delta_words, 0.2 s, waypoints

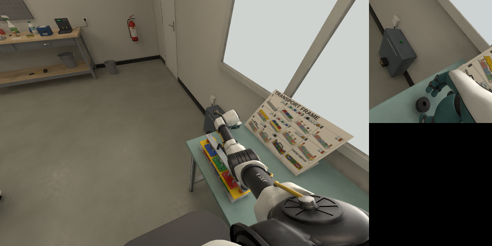R 299 700 630, 0 100 0, 61 0 79, 42, tips 14 18 124, 24 76 126, 7 75 125, -10 40 66, -22 39 59. Base. Head -22 45. Camera 1558, 0 71 70, 100 0 0

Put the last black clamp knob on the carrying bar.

R down 17 away 1 tipaway 0 open 1t500500501i500500500m500500500r500500500l500500500 B500500500
